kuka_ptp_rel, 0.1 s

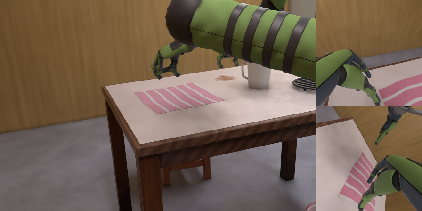R joints -49 41 -85 133 110 47 -173, 554 -376 151, 36 -36 -86, 69 72 -1, 31, tips 16 8 146, 15 73 144, 7 35 81. L joints -3 75 61 87 -121 87 141, 702 -162 157, 35 -36 -87, -71 -70 0, 31, tips 16 -8 146, 15 -73 144, 6 -34 80. Torso joints 430. Camera 176 857 452, 46 -82 -33, -88 -47 -7

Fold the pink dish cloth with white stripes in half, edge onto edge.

R: PTP_REL {A1 0.37, A2 5.66, A3 -1.20, A4 0.04, A5 2.71, A6 4.79, A7 0.06}
R: GRIP(28.7)
L: PTP_REL {A1 -0.26, A2 1.23, A3 -0.27, A4 -0.72, A5 -1.40, A6 -0.05, A7 1.80}
L: GRIP(28.7)
